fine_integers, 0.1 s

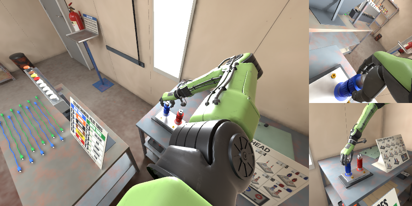R 354 -532 977, 5 -11 -99, 95 32 2, 41, tips 15 17 124, 24 72 126, 6 74 126, -10 40 66. Base. Head -52 50. Camera 98 -61 1632, 39 -51 -77, -79 -61 0
35397,-53231,97651,17712,24612,-872,4133,1474,1679,12449,2359,7212,12604,611,7413,12574,-990,4020,6586,0,0,0,-9089,8729

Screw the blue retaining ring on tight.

35316,-53249,97649,17713,24610,-875,2411,1576,2655,12343,2357,6874,12500,611,6813,12474,-991,4020,6286,12,3,3,-9086,8731
